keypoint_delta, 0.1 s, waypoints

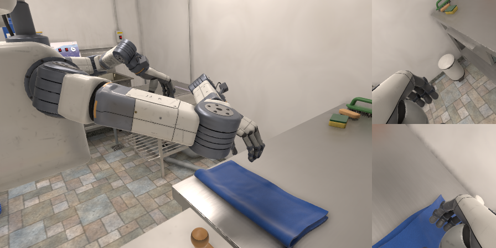R 156 339 579, 10 99 -3, 85 -10 -52, 42, tips 15 18 124, 21 75 125, 4 76 125, -13 75 122, -27 78 109. L -95 253 824, 5 100 4, -83 6 -55, 42, tips 15 -18 124, 21 -75 125, 4 -76 125, -12 -76 122, -28 -78 109. Camera 441, -1 39 92, 100 4 0

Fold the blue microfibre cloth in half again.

R463507530494499514480504482t500499500i500501499r500500500 L456492524501502501509499504t500501500i500498500m500500500l500500500
